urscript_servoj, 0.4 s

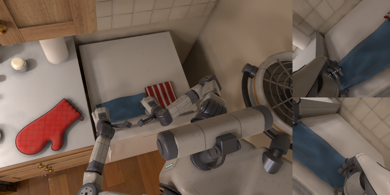R joints 4 53 -59 133 -10 -95 103, 292 -210 32, 4 -2 -100, 80 -60 4, 32, tips 15 24 124, 21 70 125, 4 70 125, -12 71 122, -27 73 109. L joints 58 21 -92 89 35 -43 38, 440 -61 32, 3 -2 -100, -69 73 -4, 32, tips 15 -23 124, 21 -71 125, 4 -71 125, -13 -71 122, -28 -73 109. Torso joints 682. Camera 228 232 1252, 7 -38 -92, -86 -48 14
servoj([0.0719, 0.9267, -1.0222, 2.3178, -0.1694, -1.6635, 1.8061]) # right
rq_move(170) # right
set_thumb([0.015, 0.024, 0.124]) # right
set_index([0.021, 0.070, 0.125]) # right
set_middle([0.004, 0.070, 0.125]) # right
set_ring([-0.012, 0.071, 0.122]) # right
set_little([-0.027, 0.073, 0.109]) # right
servoj([1.0080, 0.3667, -1.6067, 1.5504, 0.6192, -0.7479, 0.6632]) # left
rq_move(169) # left
set_thumb([0.015, -0.023, 0.124]) # left
set_index([0.021, -0.071, 0.125]) # left
set_middle([0.004, -0.071, 0.125]) # left
set_ring([-0.013, -0.071, 0.122]) # left
set_little([-0.028, -0.073, 0.109]) # left
set_torso([0.682])

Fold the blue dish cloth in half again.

servoj([0.0566, 0.9005, -1.0392, 2.2616, -0.2040, -1.6266, 1.8213]) # right
rq_move(171) # right
set_index([0.021, 0.071, 0.125]) # right
set_middle([0.004, 0.071, 0.125]) # right
servoj([0.9757, 0.3614, -1.6127, 1.5097, 0.6028, -0.7050, 0.6549]) # left
rq_move(168) # left
set_ring([-0.012, -0.071, 0.122]) # left
